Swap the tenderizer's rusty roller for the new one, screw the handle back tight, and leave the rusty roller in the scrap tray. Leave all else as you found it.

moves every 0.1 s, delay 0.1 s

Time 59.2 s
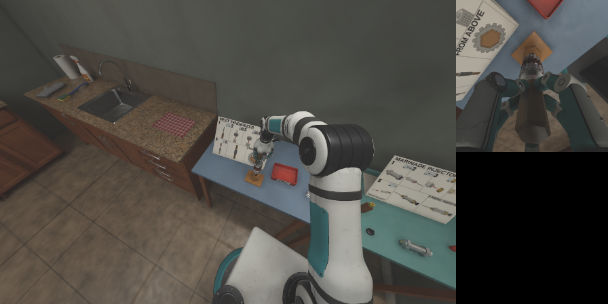C552 R548679380501600499462500407023t500481645i519492646m511517645r489516645l482494645e552558296

R501497498501485500500i459519461r523467467
Rt500527481i462519466m485462468r521470472l534511472
Rt500522486i468518474m490466476r517475480l528509480
Rl527509480
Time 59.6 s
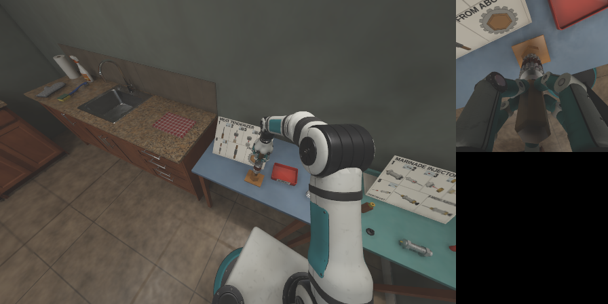C552 R548679380501600500484500401024t500480645i520492646m511517646r489516645l482494645e552558295

Rr517476480
hold
R501496498
Ri467519473m490466475
Rt500523485i466519471m489465474r517475479l528509479
Rt500526482i463520466m487462469r519472475l532510475
Rt500529479i460521461m484460464r521469470l535511470
Rt500520487i469513477m486470477r515477482l526508482
R500496498500501500500t500505498i492504497m497492497r504494497l507502497
R500496498500503500500t500499500i501500500m501500500r500501500l499500500
R500496499500503500500m501501500r500501500
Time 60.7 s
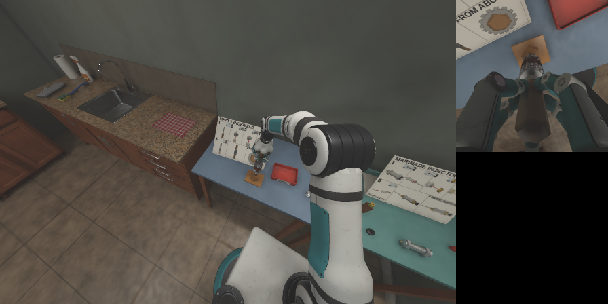C552 R548678380501600500483500401025t500479646i520491647m512518646r488516646l481494646e552558295

R500497499500505500500t500500499i500501499r500500499l500500499
R500499498500512500500t500499499i500501499m500500499r500500499l500500499
R501499498500522500500t500497499i503500499m502502499r498502499l497499499
R501499498500536500500t500492500i507499499m504505499r495506500l491497500
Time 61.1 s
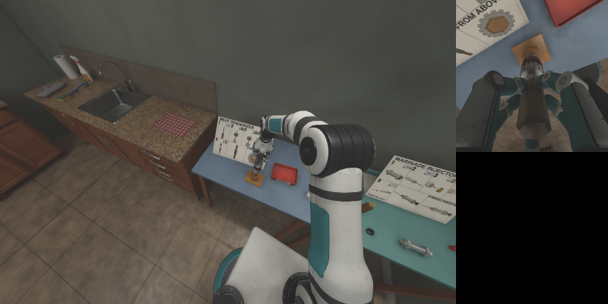C552 R548678380501600500469500405029t500478645i522490647m513520646r487518646l480494645e552558295

R500499498500548500500t500491501i508500499m505505500r494507500l490496500
R500499498500552500500t500495501i505500500m503503501r496505501l493497501
R500499499501552500500t500499501l497499501
R500499499501552500500i500500501l500500501
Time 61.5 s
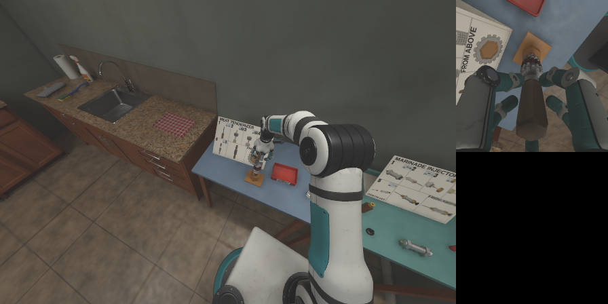C552 R548678380500600499420500441044t500470646i529490646m517524646r483524646l471491645e552558295

R500499498500552500500
R500499498500552500500
R500499499500552500500
R500499498500552500500
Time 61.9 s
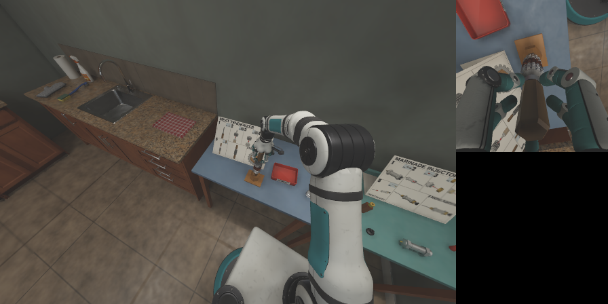C552 R548678380500600500401500516044t500470646i529490647m517524647r482524646l471491646e552558295

R501499498500552500500
R500498499500552500500
R500498499500552500500
R500499498500552500500
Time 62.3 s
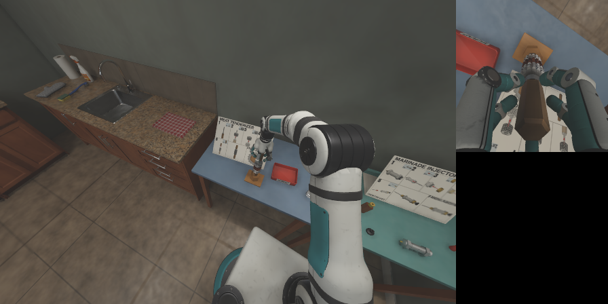C552 R548678380500600499442501582044t500470646i529490647m517524647r482524646l471491646e552558296

R501499498501552500500
R501499498501552500500
R501499499500552501500
R500499499500552501500
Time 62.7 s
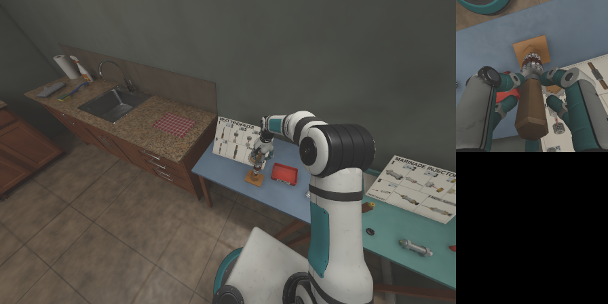C552 R548678380500600500518500598044t500470646i529490647m517524647r482524646l471491646e552558295

R500499499500552500500
R500498498500552500500
R501498498500552500500
R501499498500552500500
